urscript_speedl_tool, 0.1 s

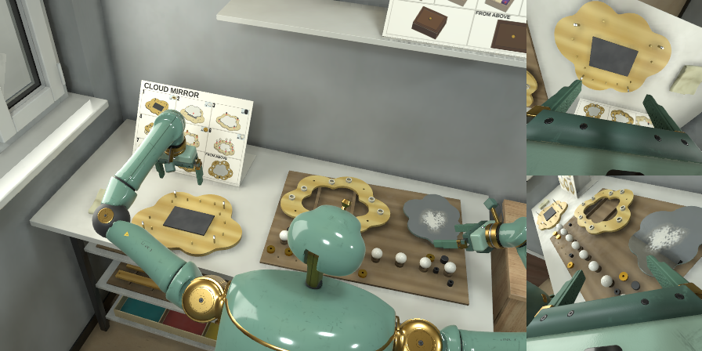R 549 1034 968, -62 59 53, 73 17 66, 110. L -225 970 1131, 4 99 14, -97 0 24, 110. Base. Camera 1163, 1 65 76, 100 -2 0

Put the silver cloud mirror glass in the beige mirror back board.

speedl(in_tool([0.028, 0.100, -0.026, 0.06, 0.61, 1.88]), a=5) # right
rq_move(0) # right
speedl(in_tool([0.000, 0.000, 0.000, 0.00, 0.00, 0.00]), a=5) # left
rq_move(0) # left
set_base([0.000, 0.000, 0.00])
